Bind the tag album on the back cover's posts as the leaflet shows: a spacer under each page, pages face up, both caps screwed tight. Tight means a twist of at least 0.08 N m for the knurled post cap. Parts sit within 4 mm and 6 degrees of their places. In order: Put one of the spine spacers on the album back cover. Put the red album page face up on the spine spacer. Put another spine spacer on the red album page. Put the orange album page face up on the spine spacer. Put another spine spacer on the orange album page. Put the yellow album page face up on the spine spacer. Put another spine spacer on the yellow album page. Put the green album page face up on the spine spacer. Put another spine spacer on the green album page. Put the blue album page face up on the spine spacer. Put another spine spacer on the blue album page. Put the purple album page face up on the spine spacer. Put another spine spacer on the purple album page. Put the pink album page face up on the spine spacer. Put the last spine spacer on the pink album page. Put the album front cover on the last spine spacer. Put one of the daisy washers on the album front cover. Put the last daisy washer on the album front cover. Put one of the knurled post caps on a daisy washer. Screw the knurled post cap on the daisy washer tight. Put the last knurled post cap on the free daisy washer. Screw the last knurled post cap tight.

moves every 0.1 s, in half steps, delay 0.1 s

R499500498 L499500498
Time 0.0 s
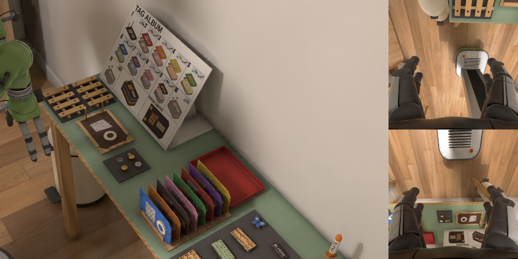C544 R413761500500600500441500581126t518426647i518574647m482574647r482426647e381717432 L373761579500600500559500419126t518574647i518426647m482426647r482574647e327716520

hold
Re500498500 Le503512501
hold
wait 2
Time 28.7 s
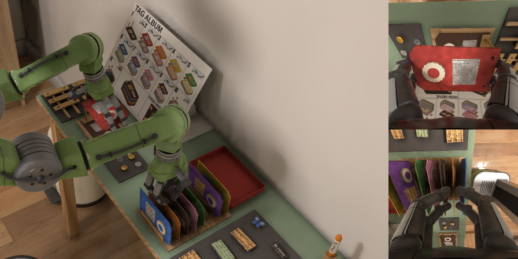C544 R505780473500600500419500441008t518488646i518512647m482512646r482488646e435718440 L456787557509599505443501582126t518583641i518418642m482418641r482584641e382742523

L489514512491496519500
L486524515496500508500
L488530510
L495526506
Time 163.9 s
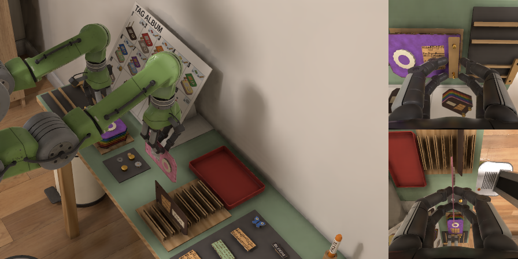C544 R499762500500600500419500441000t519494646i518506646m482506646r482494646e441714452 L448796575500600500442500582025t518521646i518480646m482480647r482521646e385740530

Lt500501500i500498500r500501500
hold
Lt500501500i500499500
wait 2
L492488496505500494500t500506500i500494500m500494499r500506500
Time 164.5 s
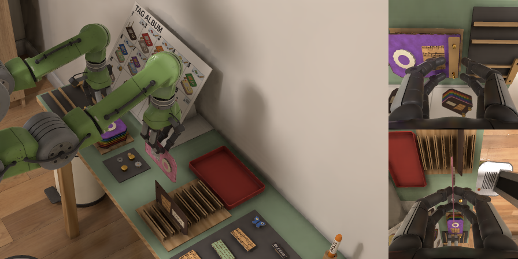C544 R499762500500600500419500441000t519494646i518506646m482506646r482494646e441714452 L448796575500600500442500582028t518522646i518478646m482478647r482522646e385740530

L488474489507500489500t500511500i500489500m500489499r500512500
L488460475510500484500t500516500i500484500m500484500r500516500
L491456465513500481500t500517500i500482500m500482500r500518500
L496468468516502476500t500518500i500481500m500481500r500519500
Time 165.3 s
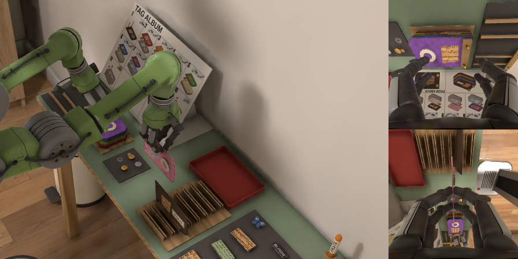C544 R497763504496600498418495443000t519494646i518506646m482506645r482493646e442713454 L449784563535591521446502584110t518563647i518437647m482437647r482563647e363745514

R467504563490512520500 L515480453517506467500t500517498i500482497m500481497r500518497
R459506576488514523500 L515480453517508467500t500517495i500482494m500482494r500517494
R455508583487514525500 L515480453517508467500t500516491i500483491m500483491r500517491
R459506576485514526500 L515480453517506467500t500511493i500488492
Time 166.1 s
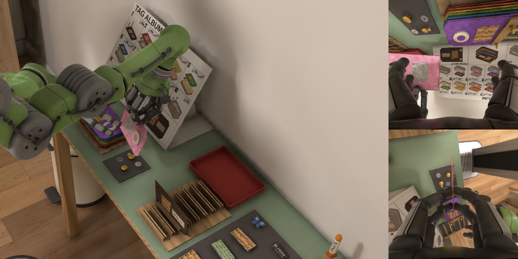C544 R480765532464592483417460462000t519494646i518506646m482506645r482493646e455701482 L457775544572560536455501589126t518589637i518412637m482411637r482589638e336743509

R450490547 L515482453518508469500
R459490536 L513486462513506475500
R471492522 L508492472509504482500
R486494509 L505496484505502490500
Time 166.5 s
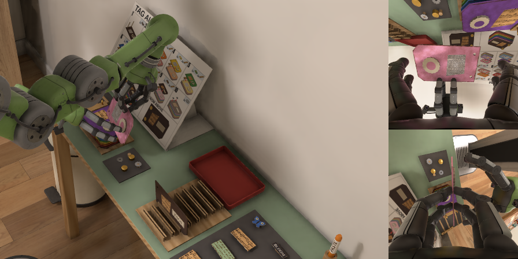C544 R471763540463591483417459462000t519494646i518506646m482506645r482493646e452701487 L460772536582542538458500591126t518589637i518411637m482411637r482589637e332743514

R496498499
hold
hold
hold
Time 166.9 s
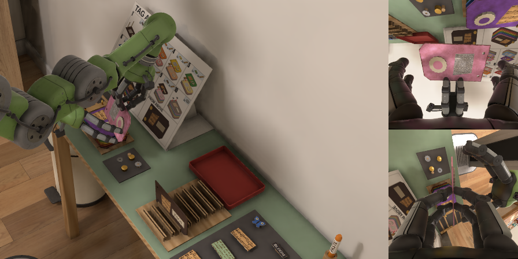C544 R471763541463591483417459462000t519494646i518506646m482506645r482493646e452701487 L461772536583541538459500591126t518589637i518411637m482411637r482589637e332743515

hold
L507502502501502497500
L517506507501504497500
L526510509501504497500
L528510510
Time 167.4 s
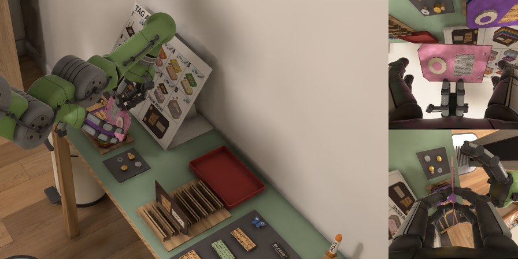C544 R471763541463591483417459462000t519494646i518506646m482506645r482493646e452701487 L464773538585539536461500592126t518589637i518411637m482411637r482589637e334744513

L526510509
L519508507
L509504503
hold
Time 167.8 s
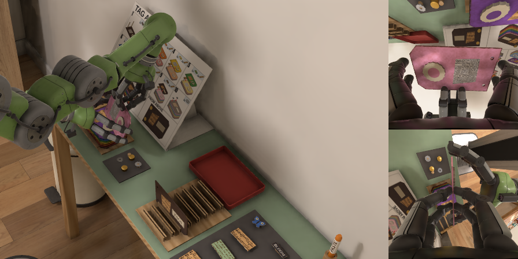C544 R471763541463591483417459462000t519494646i518506646m482506645r482493646e452701487 L469775540585539536461500592126t518589637i518411637m482411637r482589637e339745512

hold
Lt500497502i500501501m500504502r500496502
Lt500491506i500507505m500509506r500490506
Lt500488508i500511507m500512508r500487508
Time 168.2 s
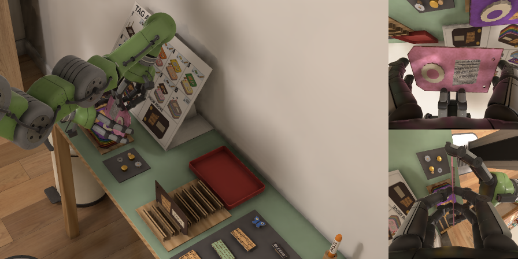C544 R471763541463591483417459462000t519494646i518506646m482506645r482493646e452701487 L469775540585539536461500592126t518584641i518414639m482416640r482584640e339745512

Lt500490507i500511508m500510507
Lt500501499i500501500m500503501r500498501
Lt500498499i500505501m500509503r500493502
hold
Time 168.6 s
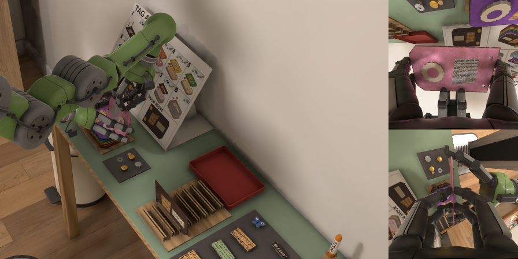C544 R471763541463591483417459462000t519493646i518506646m482506645r482493646e452701487 L469775540585539536461500592126t518583641i518417641m482416641r482584641e339745512

Lt500497501m500507503
Li500504502
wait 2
Rt500506497i500491496m500491496r500509496
Rt500501500i500499500m500499500r500501500
Rt500499500i500501500m500501500r500499500
Rt500498500i500502500m500501500r500499500
Rt500498499i500502499m500502499r500498499
Rt500498499
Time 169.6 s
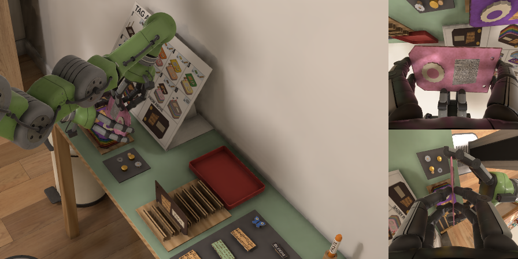C544 R471763541463591483417459462003t519490646i518509646m482509645r482491646e452701487 L469775540585539536461500592126t518582641i518417641m482417641r482583641e339745512

Ri500502500m500502500r500498500
Rt500499500m500501500
R501492497 Lr500493504
R506480500i500501500m500501500
R515474493501500497500t500499501i500502501m500502501 Lr500492504
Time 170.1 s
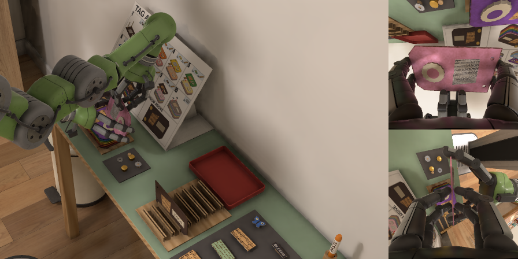C544 R471762541463591483417459462005t519489646i518510646m482510645r482489646e452700487 L469775540585539536461500592126t518582641i518417641m482417641r482583641e339745512

R524478476503498495500r500499501
R533490452504496492500 L498500501499500503500
R538504429507494489500r500499500 L495502504495498510500t500497501i500504502
R542514413507492487500m500501500e488520435 L490504509491496518500e506502498
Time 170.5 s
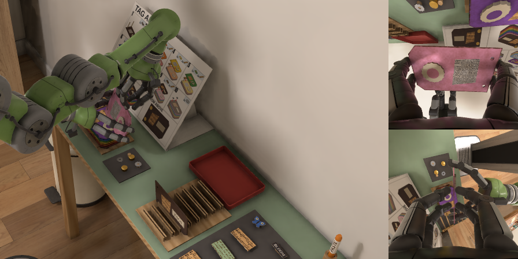C544 R478759534467593485416464460007t519488647i518512647m482511646r482488647e452701479 L469775540584541536461500592126t518582641i518417641m482417641r482583641e339745512

R546518406506492486500e486522431 L488508514487496525500e521506493
R548520405508492485500e485526431 L487510519484494530500e517506495
R548520405508490485500 L486510521483494533500r500493503
R548520405506490486500 L486508521481494533500
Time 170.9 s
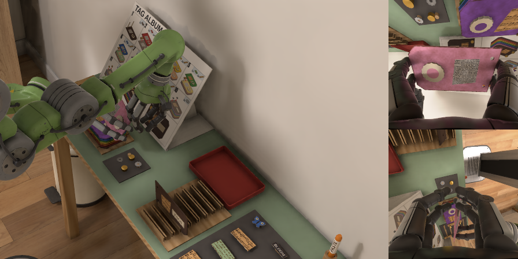C544 R490764512480598491415478451007t519488647i518512647m482512646r482488646e448707463 L465778544571562533457502590126t518581641i518417640m482417641r482583641e345746510

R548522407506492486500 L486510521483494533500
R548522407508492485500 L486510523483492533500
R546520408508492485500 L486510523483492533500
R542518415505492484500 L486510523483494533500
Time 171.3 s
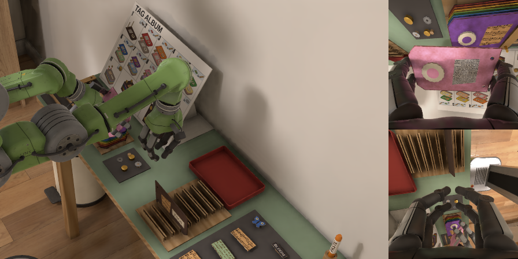C544 R502768491491600497417491445007t519488647i518512647m482512646r482488646e443713450 L462781549553581526452504588126t518581641i518417640m482417641r482582641e356746512

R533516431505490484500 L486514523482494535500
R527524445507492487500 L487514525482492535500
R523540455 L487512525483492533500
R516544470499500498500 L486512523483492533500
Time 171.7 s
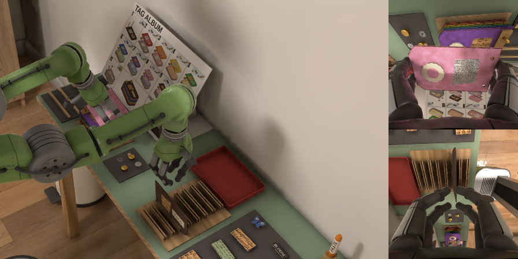C544 R509775479499600501419500441007t519488647i518512647m482512646r482488646e440718443 L458785554530594515447503585126t518581642i518418641m482418642r482581642e370745517

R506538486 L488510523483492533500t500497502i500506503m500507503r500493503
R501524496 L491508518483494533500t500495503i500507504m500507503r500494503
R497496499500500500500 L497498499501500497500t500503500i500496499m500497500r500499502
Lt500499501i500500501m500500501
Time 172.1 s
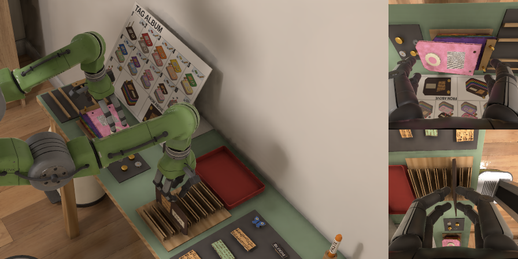C544 R510780477499600500419500441007t519488647i518512647m482512646r482488646e441720443 L457787557516598508444502583126t518577644i518423644m482425645r482574646e377743521

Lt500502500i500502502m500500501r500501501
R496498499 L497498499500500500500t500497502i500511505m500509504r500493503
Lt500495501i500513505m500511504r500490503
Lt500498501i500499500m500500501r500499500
